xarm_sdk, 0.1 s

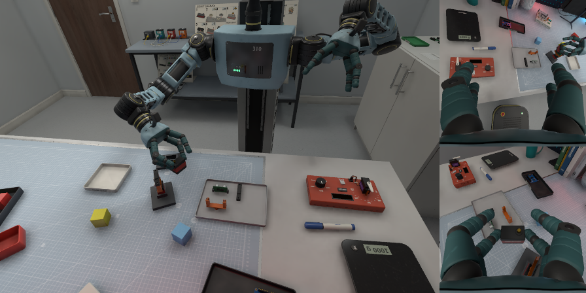R 635 -75 176, 26 81 -53, 95 -31 0, 54, tips 19 -35 131, 19 35 131, -19 26 131, -19 -25 131. L 357 302 347, 72 -21 -66, 2 -95 32, 112, tips 19 66 131, 19 -66 131, -19 -66 131, -19 66 131. Base. Camera 1049 241 616, -71 -31 -63, -35 94 -6
right.set_servo_cartesian([635.0, -74.7, 176.0, -180.0, -58.0, 71.9])
right.set_gripper_position(408)
right.move_thumb(18.6, -34.7, 131.1)
right.move_index(18.6, 35.1, 130.9)
right.move_middle(-18.6, 25.6, 131.4)
right.move_ring(-18.6, -25.5, 131.3)
left.set_servo_cartesian([357.2, 301.6, 346.5, 154.1, -42.8, 19.5])
left.set_gripper_position(850)
left.move_thumb(18.6, 66.1, 131.0)
left.move_index(18.6, -66.2, 131.0)
left.move_middle(-18.6, -66.2, 131.0)
left.move_ring(-18.6, 66.2, 131.0)
base.move(0.0, 0.0, 0.0)

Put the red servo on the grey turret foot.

right.set_servo_cartesian([635.2, -74.8, 175.6, -179.9, -58.0, 71.8])
right.set_gripper_position(411)
right.move_thumb(18.6, -34.9, 131.1)
right.move_index(18.6, 35.3, 130.4)
right.move_middle(-18.6, 10.3, 127.1)
right.move_ring(-18.6, -10.2, 127.0)
left.set_servo_cartesian([357.9, 301.7, 346.2, 154.1, -42.9, 19.5])
base.move(-7.0, 11.9, -6.1)
